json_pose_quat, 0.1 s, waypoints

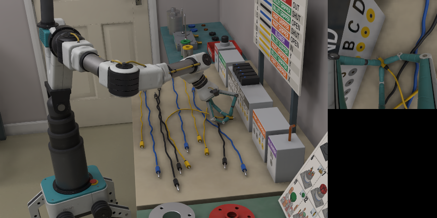R 602 -501 -10, 51 -27 -82, -72 39 -58, 12, tips 0 -10 165, 12 5 167, -12 5 167. Base. Camera -250 -1905 877, 33 83 -45, 91 -40 -6
{"arm": {"position": [0.602, -0.501, -0.010], "rotation": [0.154, -0.489, 0.818, -0.259], "gripper": 0.012, "thumb": [0.000, -0.010, 0.165], "index": [0.012, 0.005, 0.167], "middle": [-0.012, 0.005, 0.167]}, "base": [0.000, 0.000, 0.000]}

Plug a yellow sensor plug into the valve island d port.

{"arm": {"position": [0.603, -0.503, -0.009], "rotation": [0.153, -0.489, 0.818, -0.261], "gripper": 0.009, "thumb": [0.000, -0.011, 0.166], "index": [0.009, 0.005, 0.166], "middle": [-0.009, 0.005, 0.166]}}
